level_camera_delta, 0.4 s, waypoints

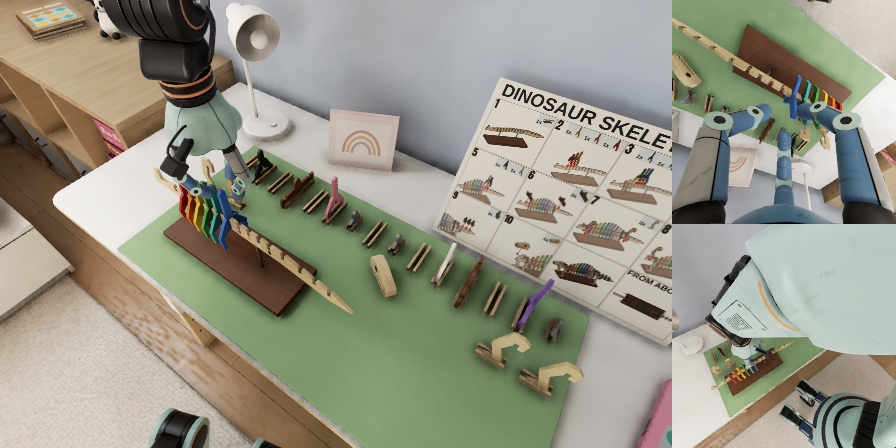R -163 392 394, 3 100 1, -81 2 59, 34, tips 0 -25 147, 22 13 147, -21 13 146. Base. Camera 600, 0 78 63, 100 0 0

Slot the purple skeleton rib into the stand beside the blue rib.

R581492480500500500501t500500500i501500500m500500500 B500500500
